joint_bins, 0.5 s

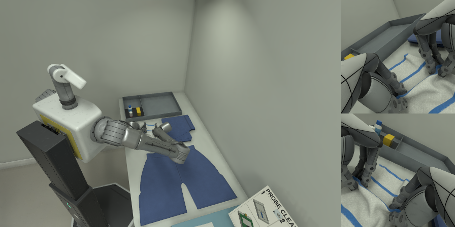R joints 35 50 -69 101 43 -27 30, 587 -150 17, -4 22 -98, 76 64 11, 0, tips 16 35 133, 24 50 134, 7 52 134, -11 50 131. L joints 22 5 -63 90 -22 -81 91, 541 -66 18, 17 -16 -97, -95 -28 -12, 0, tips 16 -35 134, 25 -51 135, 6 -51 135, -11 -51 131. Torso joints 826. Base. Camera -327 -718 1159, 69 33 -65, 48 -87 6

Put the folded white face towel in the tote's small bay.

132 134 131 142 129 116 134 0 129 137 125 127 124 126 127 125 127 128 128 128 129 129 132 143 133 116 119 0 129 120 124 127 133 126 127 130 127 128 128 128 129 128 128 128
